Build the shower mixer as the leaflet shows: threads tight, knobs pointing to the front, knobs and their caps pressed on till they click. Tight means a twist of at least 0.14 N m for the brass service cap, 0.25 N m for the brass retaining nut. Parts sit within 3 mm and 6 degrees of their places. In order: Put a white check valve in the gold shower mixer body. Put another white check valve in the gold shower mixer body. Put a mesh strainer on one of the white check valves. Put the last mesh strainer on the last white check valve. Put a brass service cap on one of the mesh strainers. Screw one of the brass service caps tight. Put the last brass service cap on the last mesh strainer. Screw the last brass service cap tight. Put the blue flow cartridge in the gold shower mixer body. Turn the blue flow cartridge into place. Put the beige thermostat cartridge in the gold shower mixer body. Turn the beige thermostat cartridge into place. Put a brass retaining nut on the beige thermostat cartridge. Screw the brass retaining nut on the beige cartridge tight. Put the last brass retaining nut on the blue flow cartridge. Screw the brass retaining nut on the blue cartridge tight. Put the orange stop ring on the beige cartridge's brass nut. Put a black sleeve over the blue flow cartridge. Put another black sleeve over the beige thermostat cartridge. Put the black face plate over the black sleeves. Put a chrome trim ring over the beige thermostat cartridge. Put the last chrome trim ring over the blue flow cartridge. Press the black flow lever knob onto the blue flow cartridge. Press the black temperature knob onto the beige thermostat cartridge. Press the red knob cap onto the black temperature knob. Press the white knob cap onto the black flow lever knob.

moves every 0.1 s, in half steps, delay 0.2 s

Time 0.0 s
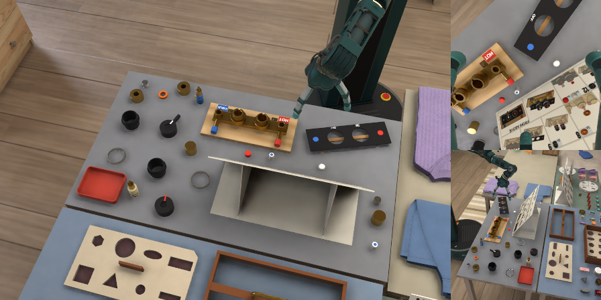C558 R553771462500600500515500401148t500416653i573542653m427542653e589694498

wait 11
R500504496496496498500
R499510488494488495500
R497516483491478491500
R497522479487470489500
R497524474484462487500e496532509
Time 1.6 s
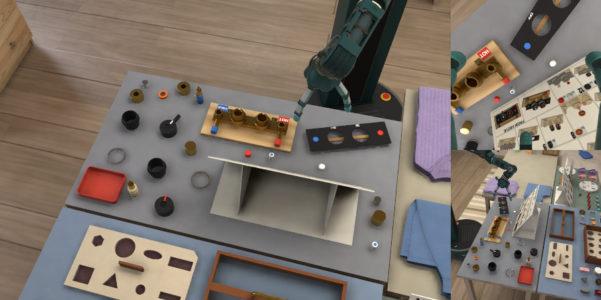C558 R553773461503600497521497402148t500416653i573542653m427542653e589695498

R496526473482454487500e496542512
R494528477481448488500e498554517
R492526480480440490500
R489526486481434493500
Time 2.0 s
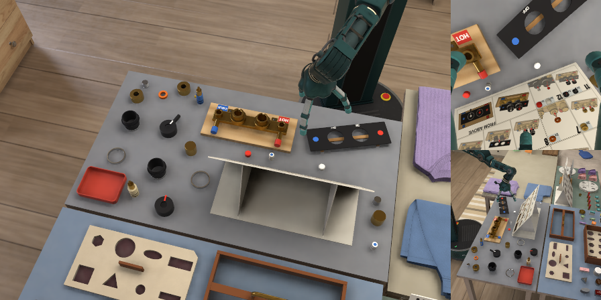C558 R553778455514598489547483414148t500416653i573542653m427542653e588703500

R486528493483432498500
R482524500485430504500
R479522507488428510500
R475518514493430514500
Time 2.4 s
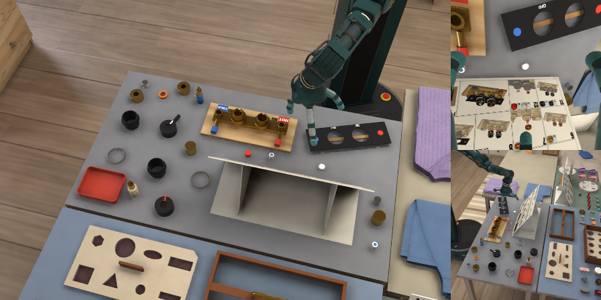C558 R550783453525596486580472447148t500416653i573542653m427542653e588714505

R472516520496434518500
R470512523498438521500
R468508524500444522500
R470504523503452521500
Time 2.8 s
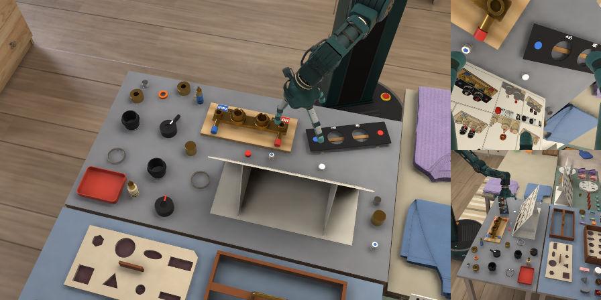C558 R545787456520598493598480494148t500416653i573542653m427542653e590727511

R474500521503460521500
R478500518502468519500
R482498513502478514500
R487498507502486510500
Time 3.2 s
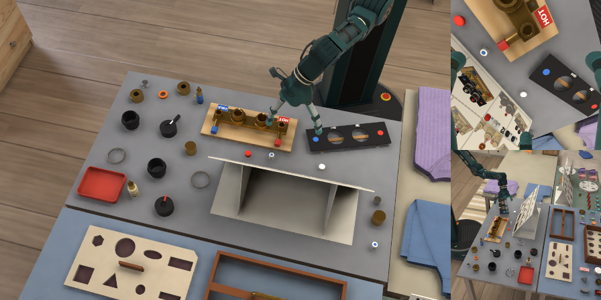C558 R538787461506600499596495526148t500416653i573542653m427542653e592736517

hold
R499500502
hold
hold
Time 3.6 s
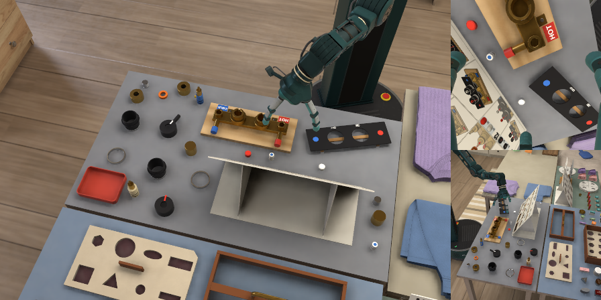C558 R536787462500600500594500535148t500416653i573542653m427542653e593739519

R500500500
R501500498
R504500497500498500500
R503500499 B500500499
B500500498
R501500498 B500500497
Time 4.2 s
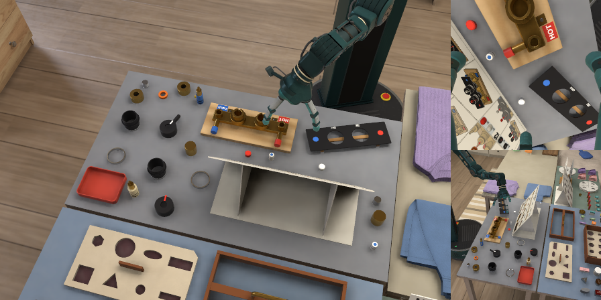C558 R536787462500600500594500535148t500416653i573542653m427542653e594740519

R504500497 B500500496
B500500495
R504500496 B500500494
R507500495500498500500 B500500494
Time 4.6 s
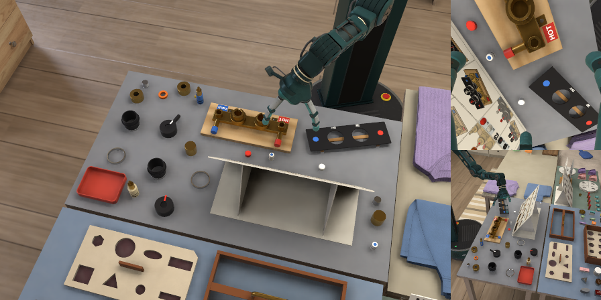C558 R536787462500600500594500535148t500416653i573542653m427542653e593740519

R511500492 B499500494
R511500492500498500500 B499500493
R511498492500498500500 B500500493
R512498490500496500500 B500500492
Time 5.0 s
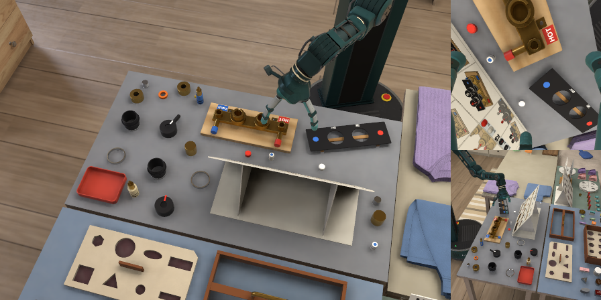C558 R535787463500600500594500534148t500416653i573542653m427542653e593740520

R515500487 B500500491
R514502489500498500500 B499500490
R514500489500496500500 B500500490
R515500487 B500500489
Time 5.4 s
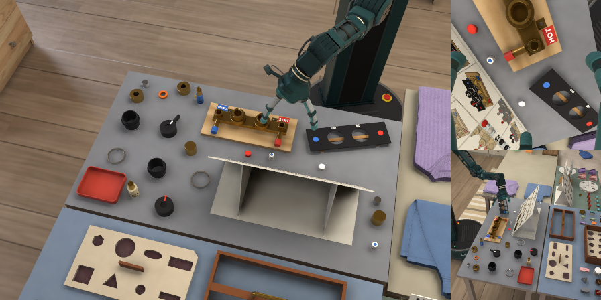C558 R535787463500600500594500534148t500416653i573542653m427542653e592740520

R519500485500496500500 B500500489
R519500485500496500500 B499500488
R520500483500496500500 B499500488
R521500484500496500500 B499500487
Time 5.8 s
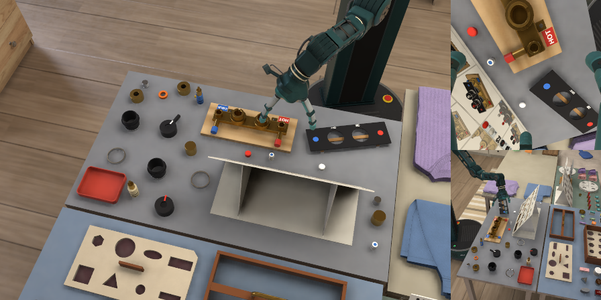C558 R534787464500600500594500533148t500416653i573542653m427542653e592740520

R521500484500494500500 B499500486
R522500482500494500500 B500500485
R523500480500494500500 B500500485
R526500479500494500500 B500500485
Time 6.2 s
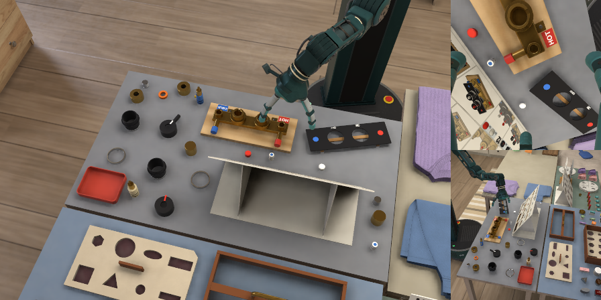C558 R533787464500600500594500533148t500416653i573542653m427542653e591740521

R527500478500494500500 B499500484
R527498478500494500500 B499500483
R526498479500494500500 B499500483
R529498479500494500500 B499500482
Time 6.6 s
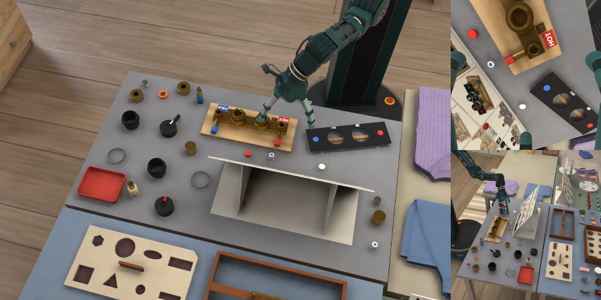C558 R533787464500600500594500533148t500416653i573542653m427542653e591741521

R530500475500494500500 B499500482
R531500473500494500500 B499500481
R533500474500492500500 B500500481
R533500474500492500500 B500500480
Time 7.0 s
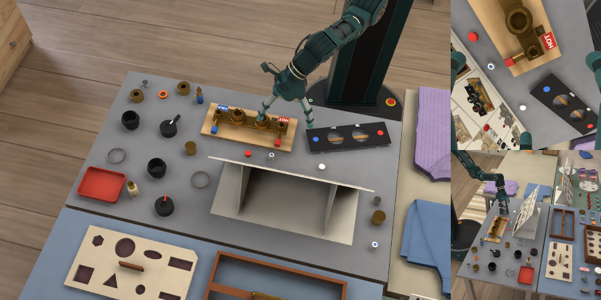C558 R532787465500600500595500532148t500416653i573542653m427542653e590741521

R534500472498492499500 B499500480
R534500472499492497500 B499500480
R534500472501492498500 B499500479
R535500470500492500500 B499500478
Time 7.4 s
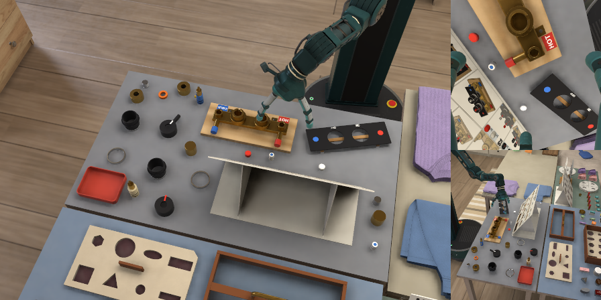C558 R532787465500600500595500532148t500416653i573542653m427542653e589741522

R536500469500492500500 B499500478
R538500470500492500500 B499500478
R538500468500492500500 B499500478
R538500468500492500500 B499500477
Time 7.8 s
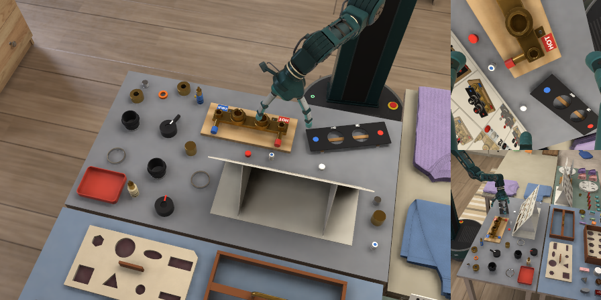C558 R531787466500600500595500532148t500416653i573542653m427542653e588741522

R538500468500492500500 B499500477
R540500469500490500500 B499500476
R540500469500490500500 B499500476
R541500467500490500500 B499500476
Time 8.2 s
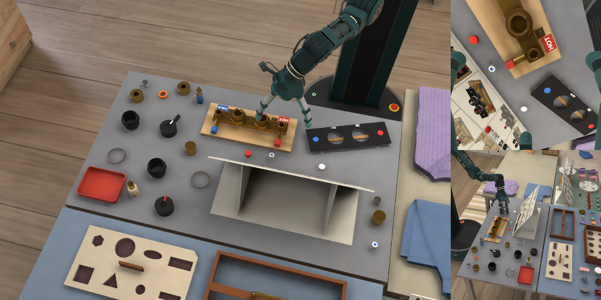C558 R531787466500600500595500531148t500416653i573542653m427542653e588741523

R542500465500492500500 B499500475
R542500465498492499500 B499500475
R542500465498490499500 B499500475
R542500465500490500500 B499500475
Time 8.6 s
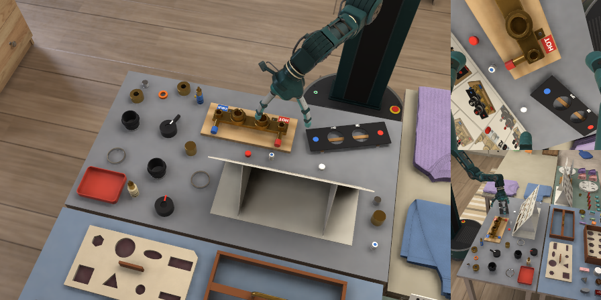C558 R531787466500600500595500531148t500416653i573542653m427542653e587742523

R545500464500490500500 B499500474
R546500462500490500500 B499500474
R545500464500490500500 B499500474
R543498463500490500500 B499500474
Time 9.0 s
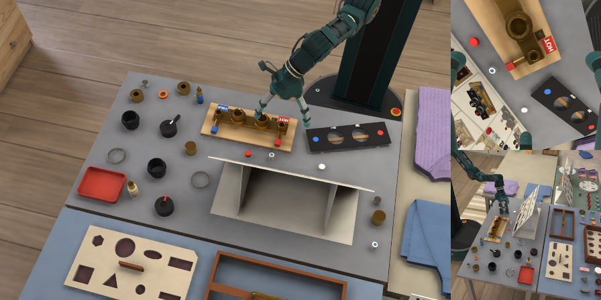C558 R530787467500600500595500530148t500416653i573542653m427542653e586742524

R544500462500490500500 B499500474
R546500462500490500500 B499500474
R546500462500488500500 B499500474
R546500462498488499500 B499500473
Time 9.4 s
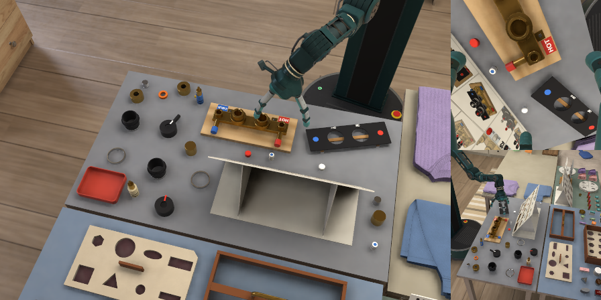C558 R530787467500600500595500530148t500416653i573542653m427542653e585742524

R546500461499490497500 B499500473
R546500462501490498500 B499500473
R546498461500490500500 B499500473
R546500461500490500500 B499500473
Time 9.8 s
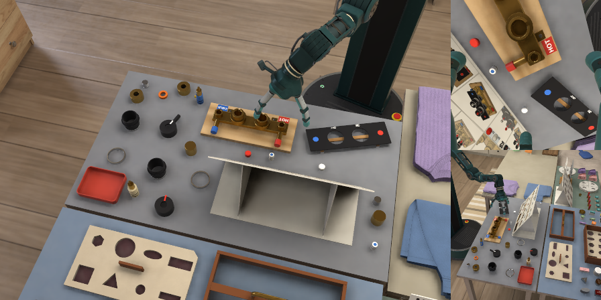C558 R530787467500600500595500530148t500416653i573542653m427542653e585742525

R546500461500490500500 B499500473
R546500461500488500500 B499500473
R546498461500488500500 B499500473
R546500461500490500500 B499500473
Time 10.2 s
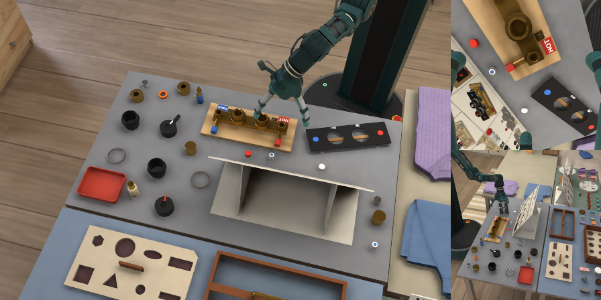C558 R530787467500600500595500530148t500416653i573542653m427542653e584741525

R546500462498490499500 B499500473
R546500462498490499500 B499500474
R546500461500488500500 B499500474
R546500461500490500500 B499500474
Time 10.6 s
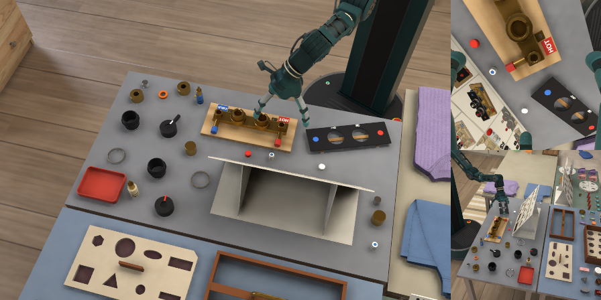C558 R530787467500600500595500530148t500416653i573542653m427542653e583741526

R546500462500490500500 B499500473
R546500462500490500500 B499500473
R546500462500490500500 B499500474
R546500462500490500500 B499500475
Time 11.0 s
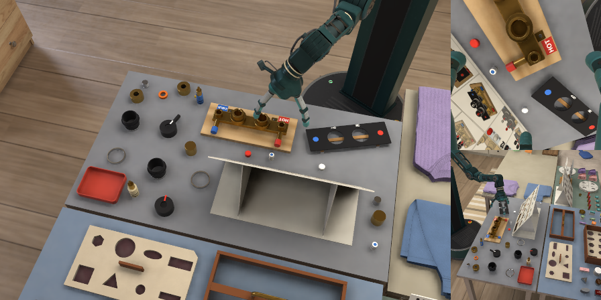C558 R530787467500600500595500530148t500416653i573542653m427542653e583740526

R546500462500488500500 B499500475
R546500462500488500500 B499500474
R543500463498490499500 B499500474
R543498463498490499500 B499500475
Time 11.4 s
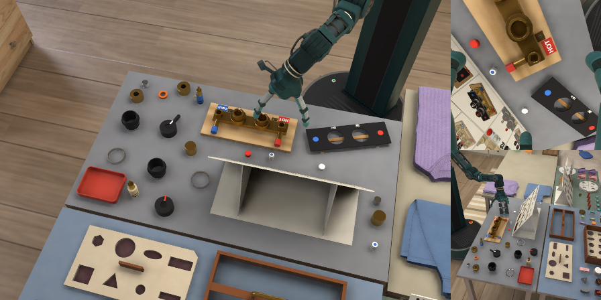C558 R530787467500600500595500530148t500416653i573542653m427542653e582739527

R543498463500490500500 B499500476
R544500462500490500500 B499500476
R543500463500490500500 B499500476
R542500465500490500500 B499500476
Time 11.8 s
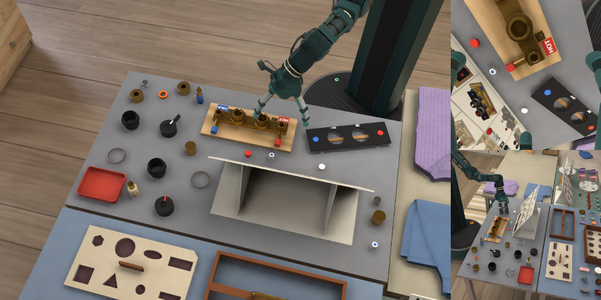C558 R530787467500600500595500531148t500416653i573542653m427542653e582739527

R541500467500490500500 B499500476
R541500467500492500500 B499500476
R541500467500492500500 B499500477
R542500465498490499500 B499500478
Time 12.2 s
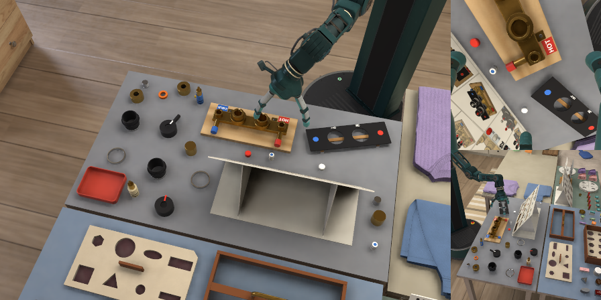C558 R530787467500600500595500531148t500416653i573542653m427542653e582738528

R540500464498490499500 B499500478
R538500468500492500500 B499500478
R538498470500492500500 B499500479
R538500470501492498500 B499500480
